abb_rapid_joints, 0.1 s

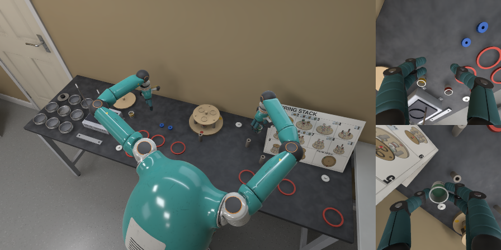R joints 129 48 -85 67 104 -92 -107, 625 -112 140, 0 0 -100, -90 44 0, 26, tips 0 -22 146, 12 20 146, -12 21 146. L joints 126 116 -95 99 -77 89 -117, 427 530 130, 1 1 -100, -58 -81 -2, 47, tips 0 33 145, 12 -32 147, -12 -32 146. Torso joints 340. Base. Camera -238 -301 1200, 49 39 -78, 58 -81 -5
T_ROB_R: MoveAbsJ [128.7,47.7,-84.6,67.1,104.1,-91.7,-106.7], vmax, fine, tool0;
T_ROB_R: g_MoveTo 25.6;
T_ROB_R: Set_thumb [0.0,-22.4,145.8];
T_ROB_R: Set_index [11.5,20.0,146.3];
T_ROB_R: Set_middle [-11.5,20.6,146.2];
T_ROB_L: MoveAbsJ [125.8,115.9,-95.3,99.1,-76.7,88.6,-116.6], vmax, fine, tool0;
T_ROB_L: g_MoveTo 47.3;
T_ROB_L: Set_thumb [0.0,32.7,145.3];
T_ROB_L: Set_index [11.5,-31.8,146.7];
T_ROB_L: Set_middle [-11.5,-31.7,146.4];
Set_torso [340.3];
Set_base [0.0,0.0,0.0];

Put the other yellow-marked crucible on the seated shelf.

T_ROB_R: MoveAbsJ [128.7,47.7,-84.6,67.1,104.1,-91.8,-106.7], vmax, fine, tool0;
T_ROB_R: g_MoveTo 11.1;
T_ROB_R: Set_thumb [0.0,-15.7,143.7];
T_ROB_R: Set_index [11.5,15.2,145.3];
T_ROB_R: Set_middle [-11.5,15.9,145.3];
T_ROB_L: MoveAbsJ [128.0,119.6,-100.2,95.0,-77.8,88.2,-122.8], vmax, fine, tool0;
T_ROB_L: g_MoveTo 47.2;
T_ROB_L: Set_thumb [0.0,32.8,145.2];
T_ROB_L: Set_index [11.5,-31.9,146.6];
T_ROB_L: Set_middle [-11.5,-31.8,146.3];
